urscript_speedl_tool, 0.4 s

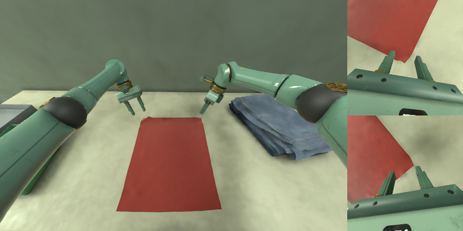R 160 418 455, -30 95 -3, 46 17 87, 50. L -184 417 439, 32 90 -30, -94 27 -21, 50. Base. Head 0 46. Camera 1306, 0 72 70, 100 0 0

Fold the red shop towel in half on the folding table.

speedl(in_tool([0.003, 0.000, 0.003, -0.12, -0.13, 0.15]), a=5) # right
rq_move(138) # right
speedl(in_tool([-0.006, -0.007, 0.006, -0.24, -0.10, 0.51]), a=5) # left
rq_move(138) # left
set_base([0.000, 0.000, 0.000])
set_head([0.00, 0.00])
